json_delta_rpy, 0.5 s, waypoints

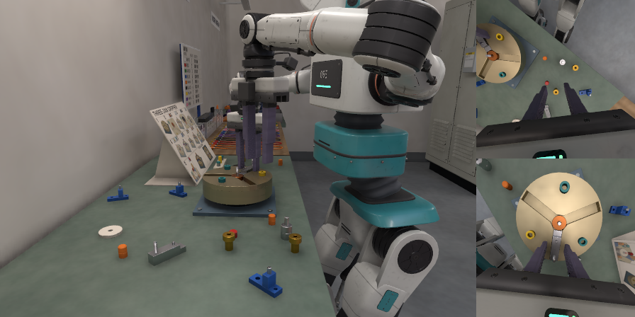R 344 -92 919, -1 0 -100, 73 -69 0, 45. L 371 200 1024, 0 0 -100, -53 85 0, 44. Base. Camera 509 881 1192, -13 -96 -24, -99 14 -1

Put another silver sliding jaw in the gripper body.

{"right": {"position": {"x": -1.9, "y": -31.4, "z": 37.3}, "rotation": {"roll": 0.1, "pitch": -0.1, "yaw": -2.8}}}
